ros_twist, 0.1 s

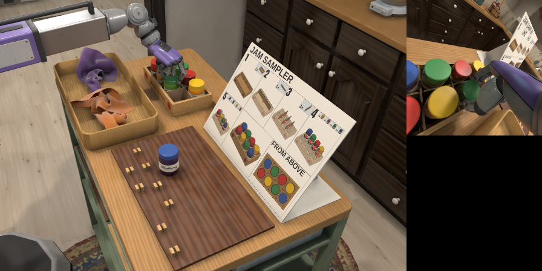R 745 -238 86, 0 0 -100, 41 -91 0, 44, tips 15 16 122, 24 76 123, 6 76 123, -8 28 65, -17 30 57. Base. Camera 5 -1121 769, 55 55 -63, 71 -70 2

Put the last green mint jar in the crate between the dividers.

twist: {linear: {x: 0.000, y: 0.000, z: 0.000}, angular: {x: 0.00, y: 0.00, z: 0.00}}
gripper: {position: 0.030}
thumb: {thumb_x: -0.011, thumb_y: -0.101, thumb_z: 0.027}
index: {index_x: 0.001, index_y: 0.061, index_z: 0.000}
middle: {middle_x: 0.001, middle_y: 0.057, middle_z: 0.006}
ring: {ring_x: 0.000, ring_y: 0.000, ring_z: 0.000}
little: {little_x: 0.000, little_y: 0.000, little_z: 0.000}
cmd_vel: {linear: {x: 0.000, y: 0.000}, angular: {z: 0.00}}
